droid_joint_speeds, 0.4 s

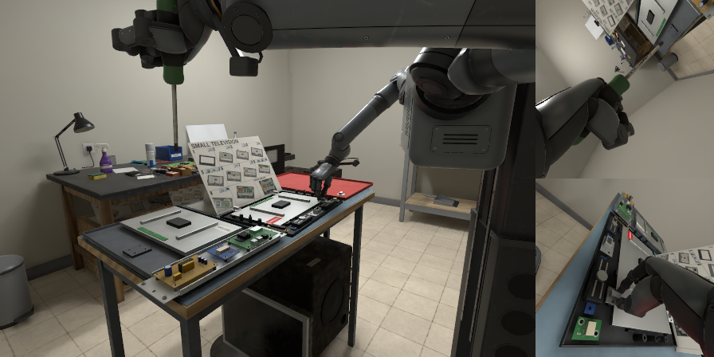R joints 26 106 -65 125 128 -14 -70, 400 -350 38, 14 -3 -99, 53 85 5, 0, tips 17 34 123, 24 57 125, 6 44 68, -13 41 61. L joints 120 144 -121 116 -44 21 40, 514 492 453, 88 45 -12, -44 89 13, 0, tips 23 -35 94, 25 -44 66, 6 -38 66, -13 -38 60. Torso joints 730. Base. Camera 195 796 370, 34 -91 -22, -94 -35 -1

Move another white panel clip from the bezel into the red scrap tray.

[0.01, 0.05, 0.03, 0.02, 0.08, -0.03, -0.04, 1.00, 0.000, 0.000, 0.000, 0.000, 0.000, 0.000, 0.000, 0.000, 0.000, 0.000, 0.000, 0.000, 0.00, 0.00, 0.00, 0.00, 0.00, 0.00, 0.00, 1.00, 0.000, 0.000, 0.000, 0.000, 0.000, 0.000, 0.000, 0.000, 0.000, 0.000, 0.000, 0.000, 0.000, 0.000, 0.000, 0.000]
